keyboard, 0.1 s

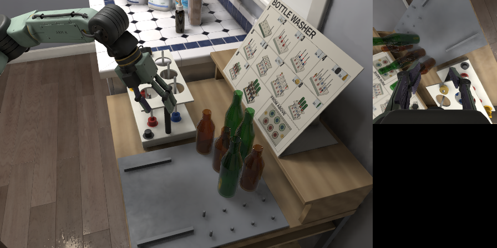R -73 546 626, 40 92 -6, -88 40 27, 66. Base. Camera 1582, 0 70 71, 100 -1 0

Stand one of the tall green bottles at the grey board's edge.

> d11 r2 s8 k4 q8 l2
